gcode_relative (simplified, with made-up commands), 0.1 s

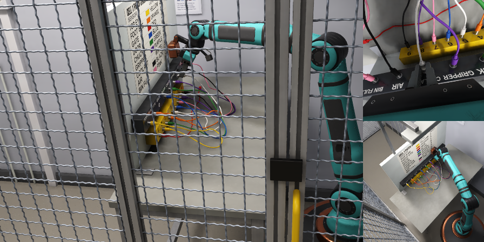R 842 -12 179, 42 17 -89, -37 93 0, 13. Camera -253 1452 901, 54 -70 -47, -82 -57 -9

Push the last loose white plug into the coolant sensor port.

G91 G1 X1.7 Y0.7 Z-0.3 A0.2 B-0.1 C0.0 S0.0
